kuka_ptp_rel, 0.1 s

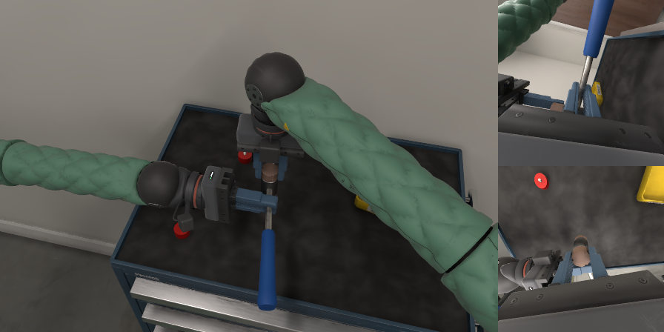R joints 93 53 -81 117 -84 99 -130, 681 -229 164, 1 0 -100, 24 -97 0, 30. L joints 65 27 -79 116 -137 10 -65, 638 -247 126, 15 -99 0, 0 0 -100, 10. Torso joints 682. Camera 177 -386 817, 59 23 -77, 36 -93 0

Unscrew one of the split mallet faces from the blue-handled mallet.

R: PTP_REL {A1 -0.24, A2 -0.05, A3 0.31, A4 0.02, A5 -0.04, A6 0.11, A7 -5.36}
R: GRIP(23.3)
L: GRIP(0.0)
